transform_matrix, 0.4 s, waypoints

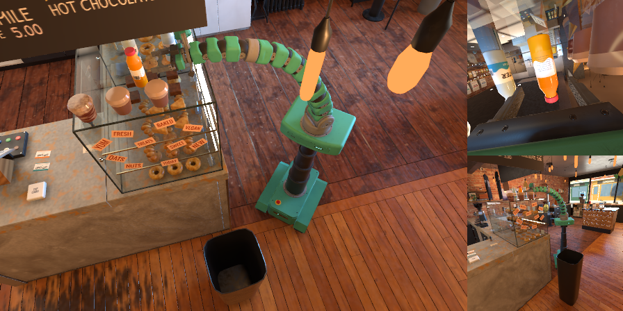R 524 -631 1670, 61 -78 -13, 79 62 -1, 88. Camera 1187 148 2467, -46 -28 -84, -50 86 -2
matrix: -0.084 0.788 0.610 0.524 0.098 0.616 -0.782 -0.631 -0.992 -0.006 -0.129 1.670; gripper: 0.088

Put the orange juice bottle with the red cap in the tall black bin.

matrix: -0.026 0.710 0.704 0.561 0.019 0.704 -0.710 -0.686 -0.999 -0.005 -0.032 1.682
